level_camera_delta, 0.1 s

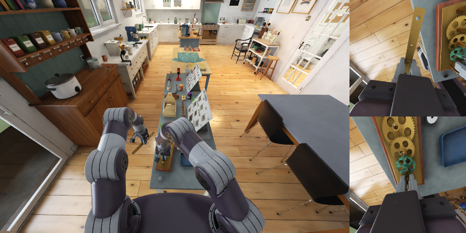R -72 785 390, 0 100 0, 99 0 -16, 11. L -230 745 492, 0 100 0, 83 0 -55, 18. Base. Camera 868, 0 70 72, 100 0 0

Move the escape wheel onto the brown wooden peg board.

R500494500500500500495 L500499500500500500489 B500500500
